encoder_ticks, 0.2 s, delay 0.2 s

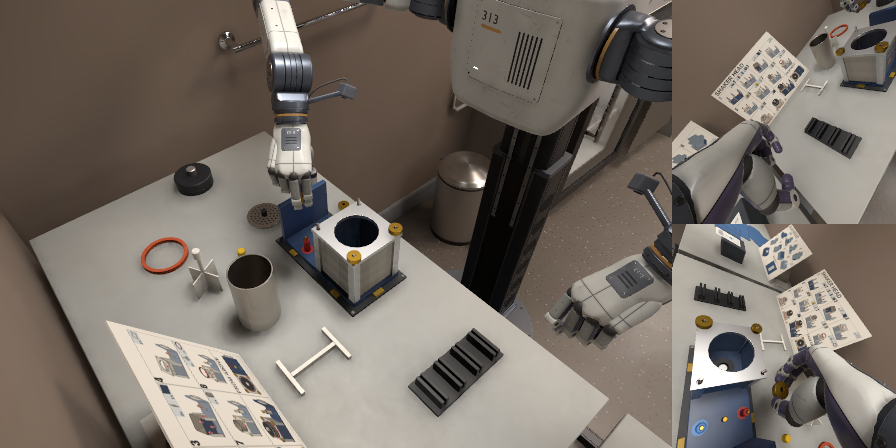R joints 102 54 -112 116 78 -41 20, 512 -144 1073, 0 -1 -100, 68 74 0, 18, tips 15 28 124, 24 61 125, 6 62 125, -10 43 56, -22 42 51. L joints 84 94 -87 125 86 -50 4, 433 354 1098, 0 0 -100, -88 48 0, 20, tips 17 -23 106, 17 -72 108, 6 -44 74, -10 -40 66, -22 -39 59. Torso joints 809. Base. Camera 907 404 1678, -46 -53 -71, -73 68 -3
3205,2666,776,3368,2941,1586,2271,18,15,28,124,24,61,125,6,62,125,-10,43,56,-22,42,51,3001,3120,1058,3475,3031,1476,2089,20,17,-23,106,17,-72,108,6,-44,74,-10,-40,66,-22,-39,59,809,0,0,2048

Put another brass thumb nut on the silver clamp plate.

3172,2585,790,3307,3020,1614,2145,4,15,40,120,23,56,124,6,56,123,-11,42,56,-22,42,50,3001,3121,1058,3475,3031,1476,2089,20,17,-23,106,17,-72,108,6,-43,73,-10,-40,66,-21,-39,59,809,0,0,2048
